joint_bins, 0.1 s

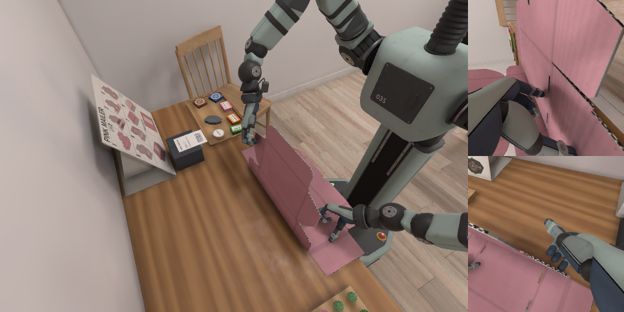R joints 143 7 -12 107 -39 -24 29, 478 -135 986, -39 63 -67, 87 1 -50, 0, tips 54 81 67, 20 68 88, 4 71 93, -11 66 90. L joints 105 47 21 127 -24 22 -154, 427 133 810, 65 -2 -76, 0 100 -2, 58, tips 10 8 103, 13 -88 104, 5 -37 63, -8 -34 56. Torso joints 705. Base. Camera 769 311 1528, -25 -60 -76, -89 45 -6

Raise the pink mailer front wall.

119 130 130 117 128 138 123 0 128 128 128 128 128 128 128 128 128 128 128 128 128 128 128 128 128 128 128 134 127 128 128 128 129 128 128 128 128 128 128 128 128 128 128 128
